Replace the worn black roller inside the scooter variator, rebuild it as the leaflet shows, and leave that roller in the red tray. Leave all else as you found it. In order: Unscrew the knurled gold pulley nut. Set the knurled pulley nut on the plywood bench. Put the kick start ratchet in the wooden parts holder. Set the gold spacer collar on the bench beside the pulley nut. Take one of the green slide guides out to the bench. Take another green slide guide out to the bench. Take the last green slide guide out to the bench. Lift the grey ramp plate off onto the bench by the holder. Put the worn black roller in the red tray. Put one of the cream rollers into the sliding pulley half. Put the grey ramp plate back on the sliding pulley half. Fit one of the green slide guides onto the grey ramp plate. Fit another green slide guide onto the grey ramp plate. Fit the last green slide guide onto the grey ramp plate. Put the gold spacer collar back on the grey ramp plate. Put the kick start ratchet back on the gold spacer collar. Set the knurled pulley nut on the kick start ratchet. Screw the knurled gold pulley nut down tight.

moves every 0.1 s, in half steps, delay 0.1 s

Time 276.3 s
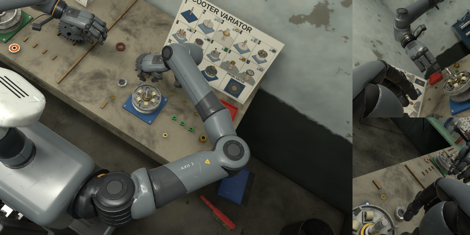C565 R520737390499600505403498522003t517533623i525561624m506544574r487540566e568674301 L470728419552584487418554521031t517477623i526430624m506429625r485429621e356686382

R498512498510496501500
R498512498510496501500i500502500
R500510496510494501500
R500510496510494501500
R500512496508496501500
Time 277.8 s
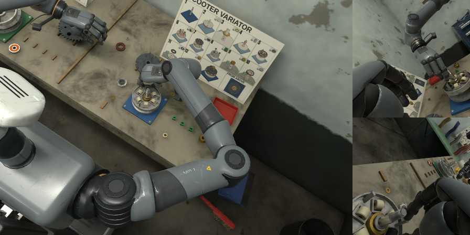C565 R520746389497598520401494515009t517529624i525565625m506544575r487540567e570679297 L470728419552584487418554521031t517477623i526430624m506429625r485429621e356685382

R500510500
R500510498
hold
hold
Rt500501500
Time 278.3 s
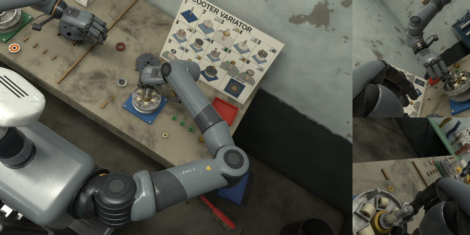C565 R520749389497598520401494515009t517529624i525565625m506544575r487540567e570680297 L470728419552584487418554521031t517477623i526430624m506429625r485429621e356685382

R500500502t500503499i500498499
R500502504502500500500t501510498i500492498m500500498r500500498
Rt500503500i500498500m500500499r500499500
Rt501508498i500493498m500500498r500500498
R500500500t499495501i500503501m500500501r500500501
hold
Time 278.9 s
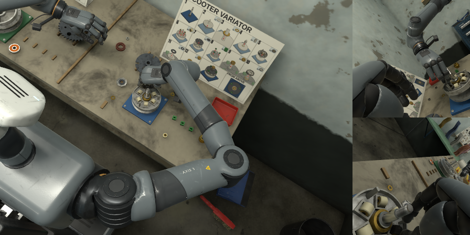C565 R520749389497598521401494515001t517535623i525560624m506544574r487540566e569681297 L470728419552584487418554521031t517477623i526430624m506429625r485429621e356685382

hold
hold
R500502500
R500504500
R500504498
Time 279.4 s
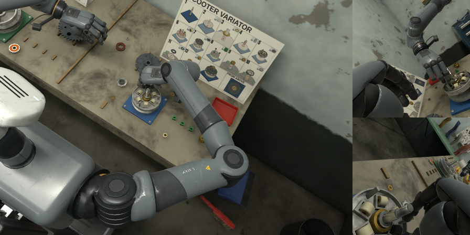C565 R520750389497598521401494515006t516530623i525562625m506544575r487540567e569681297 L470728419552584487418554521031t517477623i526430624m506429625r485429621e356685382

R500506498
R500506500
R500508500
R500508500
R500508500
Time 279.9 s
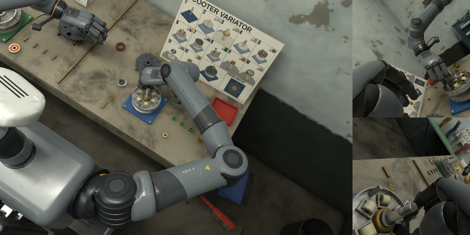C565 R520752389497598521401494515006t516530623i525562625m506544575r487540567e569681297 L470728419552584487418554521031t517477623i526430624m506429625r485429621e356685382

R500506500
R500506500
R500506500
R500506500
R500504500
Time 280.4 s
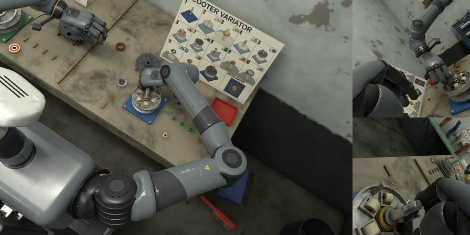C565 R520753389497598521401494515006t516530623i525562625m506544575r487540567e569683297 L470728419552584487418554521031t517477623i526430624m506429625r485429621e356685382

R500502500
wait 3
R500500500
R500502500
R500504498
hold
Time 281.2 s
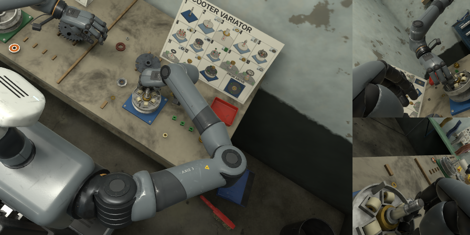C565 R520754389497598521401494515006t516530623i525562625m506544575r487540567e569683297 L470728419552584487418554521031t517477623i526430624m506429625r485429621e356685382

hold
hold
Rt501504500i500498500
Rt501505500i500497500
Rt500505500i499496500
Rt500499500i500498500
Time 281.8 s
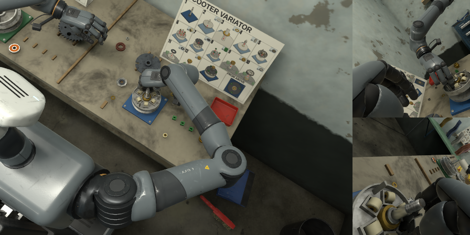C565 R520754389497598521401494515003t517532624i525561625m506544575r487540567e569683297 L470728419552584487418554521031t517477623i526430624m506429625r485429621e356685382

Rt501503499i500497499
Rt501508498i499494498m500500497r500500497
R500502500
Rt501508498i499494498m500500497r500500497
Ri499493498m500500497r500500497
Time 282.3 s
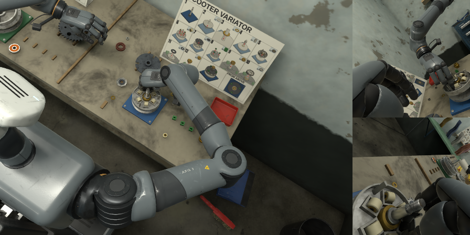C565 R520754389497598521401494515001t516534623i525559625m506544572r487540564e569683297 L470728419552584487418554521031t517477623i526430624m506429625r485429621e356685382

Rm500500497r500500497
Rm500500497r500500497
Rt502507498m500500497r500500497
hold
Rm500500497r500501497
hold
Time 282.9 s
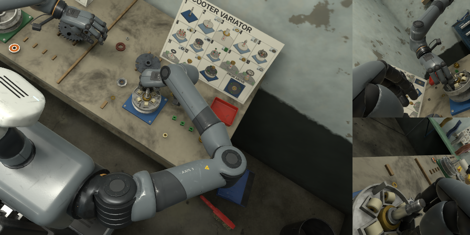C565 R520754389497598521401494515001t516534623i525559625m506544567r487540559e569683297 L470728419552584487418554521031t517477623i526430624m506429625r485429621e356685382

hold
R500500500m500501498r500501499
R500498500
R500496500
R500494500
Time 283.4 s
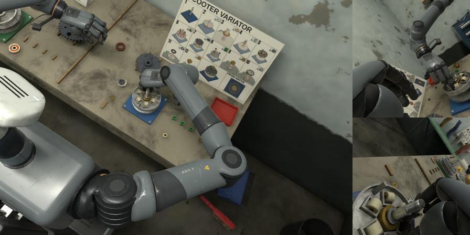C565 R520754389497598521401494515001t516534623i525559625m506545564r487542557e569683297 L470728419552584487418554521031t517477623i526430624m506429625r485429621e356685382

R500492500r500501500
R500492500t502504499i500496498m500500501
R500492500t502503500i500497499m500499502r500500502
R500492500m500499503r500499503
R500490500t501503499m500499503
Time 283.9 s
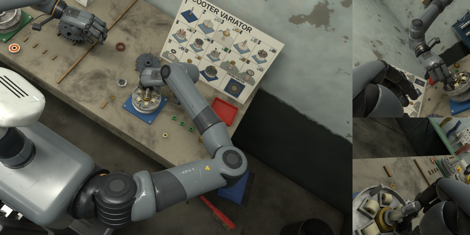C565 R520752389497598521401494515002t517534624i525560625m506544565r486543558e569682297 L470728419552584487418554521031t517477623i526430624m506429625r485429621e356685382

R500490500m500500503r500499502
R500492500
R500492500
R500492500
R500492500
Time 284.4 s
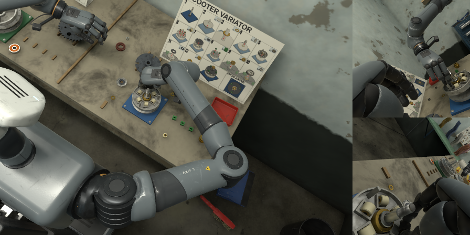C565 R520750389497598521401494515002t517533623i525560625m506544568r487541560e569682297 L470728419552584487418554521031t517477623i526430624m506429625r485429621e356685382

R500492500
R500494500
R500496500
hold
R500498500
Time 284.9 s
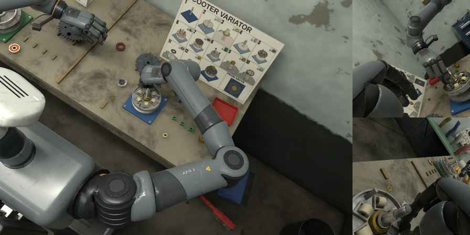C565 R520749389497598521401494515002t517533623i525560625m506544568r487541560e570681297 L470728419552584487418554521031t517477623i526430624m506429625r485429621e356685382

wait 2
R502490502e500488504
R504478506
R509466511500500498500
R515464511498502498500
R528470506498512500500
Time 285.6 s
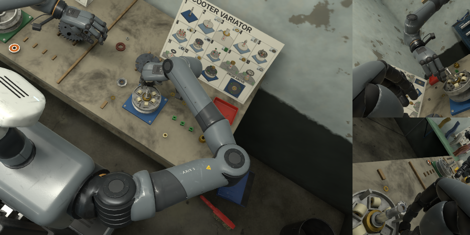C565 R521744390498598521401494515002t517533623i525560625m506544568r487541560e570678297 L470728419552584487418554521031t517477623i526430624m506429625r485429621e356685382

R542482499496522502500
R553494494496528502500
R559502491496530502500
R561504489496530502500e509486469
R561504489494530502500
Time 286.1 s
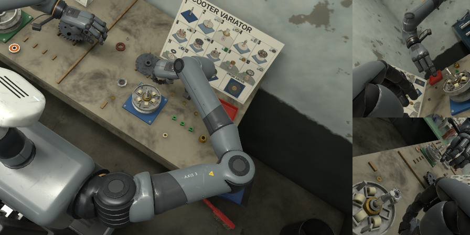C565 R533740390501598518406494534002t517533623i525560625m506544568r487541560e571675291 L470728419552584487418554521031t517477623i526430624m506429625r485429621e356685382

R561502491494530502500
R561504489496530502500
R561504489496530500500
R561504489496530500500
R561504489496530502500e502486478
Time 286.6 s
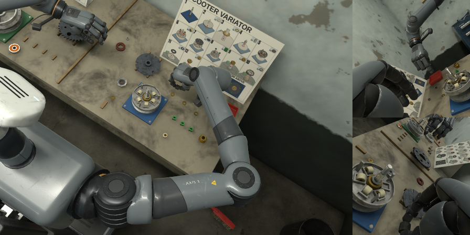C565 R550741387504599513420495559002t517533623i525560625m506544568r487541560e573673284 L470728419552584487418554521031t517477623i526430624m506429625r485429621e356686382

R561504489496530502500
R563508487496530502500
R563512487496530502500
R563518485496530502500
R564522483498530502500
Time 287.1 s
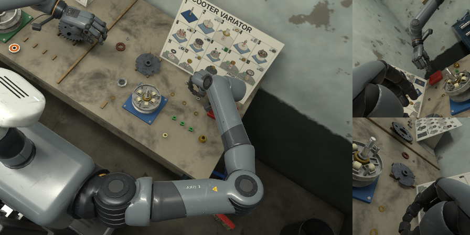C565 R567743384504600507440497580002t517533623i525560625m506544568r487541560e573671278 L470728419552584487418554521031t517477623i526430624m506429625r485429621e356686382

R568522483498530504500
R567518485498530504500e501498492
R565520485498530502500e500498494
R565520485498530502500e500502496
R566522483498530504500e500506498
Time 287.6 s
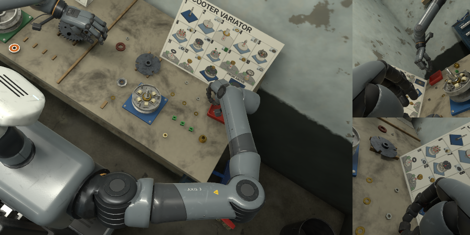C565 R585749379503600504465498594002t517533623i525560625m506544568r487541560e573671275 L470728419552584487418554521031t517477623i526430624m506429625r485429621e356685382

R563520487498528504500
R555530488498526502500
R543538489500522500500
R525546492500512500500
R512548495
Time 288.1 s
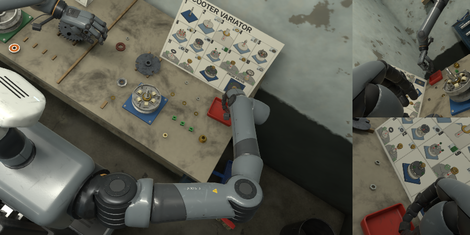C565 R600757376500600501489499599002t517533623i525560625m506544568r487541560e574674276 L470728419552584487418554521031t517477623i526430624m506429625r485429621e356685382

R504540500
R500528500
R498514502
hold
hold
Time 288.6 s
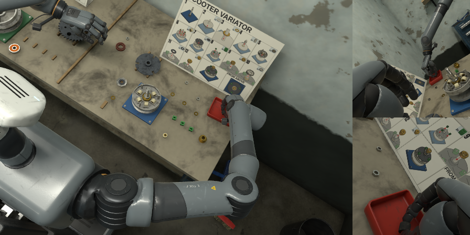C565 R602766375500600501491499600002t517533623i525560625m506544568r487541560e573679278 L470728419552584487418554521031t517477623i526430624m506429625r485429621e356685382

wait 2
R500502500
hold
R500502498
R500502498
R500504500
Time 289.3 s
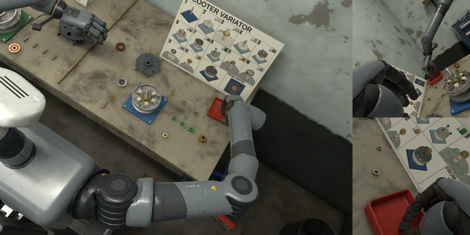C565 R602766375500600501491499600002t517533623i525560625m506544568r487541560e573679278 L470728419552584487418554521031t517477623i526430624m506429625r485429621e356685382

hold
R500502502
R500502500
R500504500
hold
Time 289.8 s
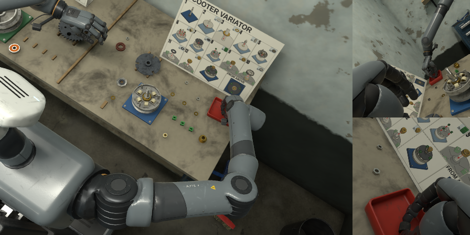C565 R602767375500600501491499600002t517533623i525560625m506544568r487541560e573680279 L470728419552584487418554521031t517477623i526430624m506429625r485429621e356685382

R498502500
R498502500
R500504500t500503500r500500501
R500504500
R500500500
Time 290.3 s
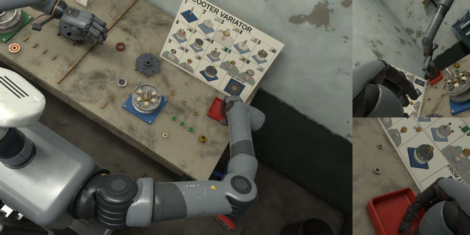C565 R602768375501600501491499600002t517533623i525559625m506544568r487541560e573680279 L470728419552584487418554521031t517477623i526430624m506429625r485429621e356685382

hold
R500500500
hold
hold
hold
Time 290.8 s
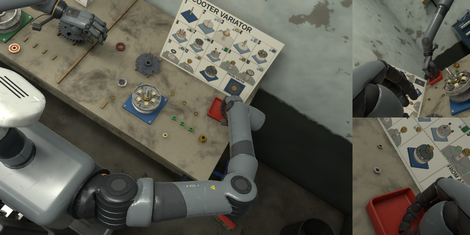C565 R602768375500600501491499600002t516533624i525559625m506544568r487541561e573680279 L470728419552584487418554521031t517477623i526430624m506429625r485429621e356685382

hold
Rt500502500i500499500
Rt500499500i500501500
Ri500501500
Rt500498500i500502500
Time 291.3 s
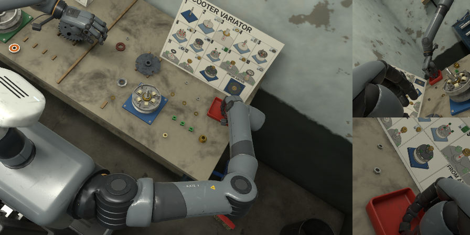C565 R602768375500600501491499600002t516533624i525560625m506544568r487541561e573680279 L470728419552584487418554521031t517477623i526430624m506429625r485429621e356685382

Rt500497500i500502500
Rt500496500i500504500
Rt501494500i501505500m500500503r500499503
Rm500500505r500499504
Rt501498499m500500505r500499504
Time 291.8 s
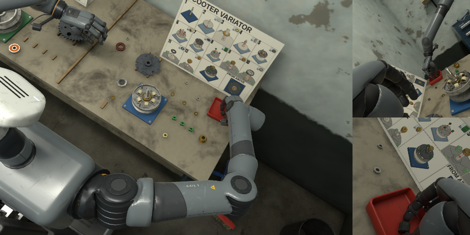C565 R602768375500600501491499600009t516528624i525564625m506544569r487541562e573680279 L470728419552584487418554521031t517477623i526430624m506429625r485429621e356685382

Rr500500503
Rm500500502
hold
hold
R500490500t500497500i500503500
R500478500
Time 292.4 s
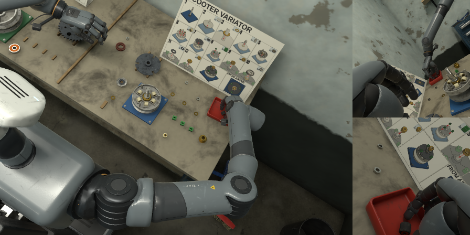C565 R602768375500600501491499600012t517526623i525566625m506544575r487540566e573680279 L470728419552584487418554521031t517477623i526430624m506429625r485429621e356685382

R500462500
R500450500
R492446495
R483448489500502498500
R467460481501504490500
